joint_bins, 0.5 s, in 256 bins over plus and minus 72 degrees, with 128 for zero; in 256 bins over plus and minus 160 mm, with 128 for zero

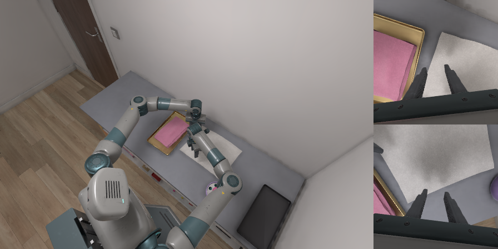R joints 80 -1 -86 83 -100 95 104, 570 124 93, 0 -3 -100, -36 -93 3, 47. L joints 82 37 -86 83 -96 88 84, 693 253 92, 0 -2 -100, 63 -78 2, 49. Torso joints 699. Base. Camera 168 -297 1283, 35 44 -83, 76 -65 -1

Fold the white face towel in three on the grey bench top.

129 114 125 113 129 127 98 92 127 123 129 112 130 125 90 103 128 128 128 128
